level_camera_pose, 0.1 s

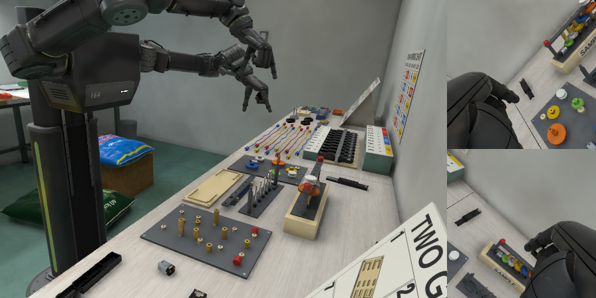R 97 60 822, 0 100 0, 90 0 -43, 61, tips 13 -11 103, 13 89 104, 5 36 63, -8 34 56, -18 33 50. L 124 185 967, 11 99 -8, -81 14 57, 60, tips 13 11 103, 13 -88 104, 5 -36 63, -9 -33 56, -18 -32 50. Base. Camera 377, 2 33 95, 100 -6 0
R524515456500600500590500457061t500500500i500500500m500500500r500500500l500500500 L531546492511599492419514557060t500500500i500500500m500500500r500500500l500500500 B500500500

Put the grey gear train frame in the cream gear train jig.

R524516454500600500591500458047t500511501i500489501 L531547490512599491420516557047t500489501i500511501
